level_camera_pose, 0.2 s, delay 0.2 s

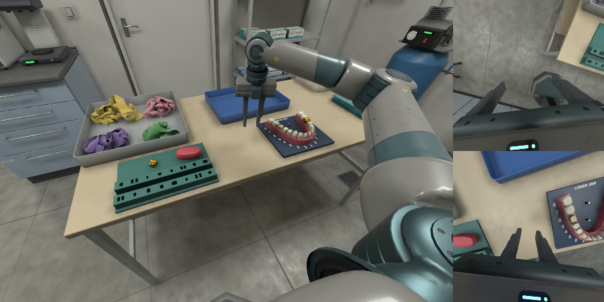R 96 410 583, 0 100 0, 100 0 -4, 39. L -552 253 65, 0 100 -1, 68 0 73, 128. Base. Head -28 44. Camera 517, 0 69 72, 100 0 0
R524602396500600500600500496039 L362563266500600499568500573128 B500500500 E500500

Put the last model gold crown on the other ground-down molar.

R496603385500600500599500490039 L362563266500600500568500573128
